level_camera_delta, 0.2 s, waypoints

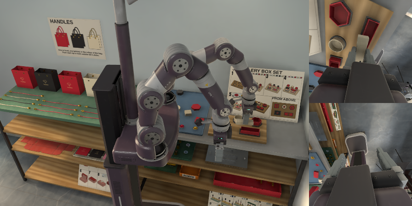R 220 871 893, 0 100 0, -15 0 -99, 94. L 448 1022 1274, 0 100 0, -15 0 -99, 28. Base. Camera 1122, -3 57 82, 100 6 0

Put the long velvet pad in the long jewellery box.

R500500500 L522507484500512499498 B500500500
